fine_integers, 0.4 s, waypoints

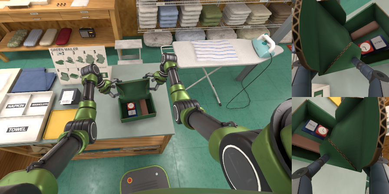R 671 -140 191, 25 65 -71, 77 30 55, 53, tips 0 -36 145, 12 35 147, -12 34 146. L 670 52 190, 26 -66 -71, -78 29 -56, 54, tips 0 36 145, 12 -35 147, -12 -35 146. Base. Camera 105 -14 948, 52 -11 -85, -20 -98 0
67057,-14002,19084,-13817,-24455,-11385,5282,0,-3567,14531,1152,3457,14670,-1152,3392,14639,67008,5182,19035,13966,-24331,11522,5368,0,3598,14548,1151,-3485,14687,-1152,-3474,14650,0,0,0

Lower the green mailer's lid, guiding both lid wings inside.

66968,-12631,19569,-13725,-27048,-12212,5202,0,-3507,14509,1152,3473,14660,-1151,3416,14633,66924,3766,19491,13969,-26914,12297,5295,0,3527,14558,1152,-3451,14682,-1151,-3443,14646,-5,10,0
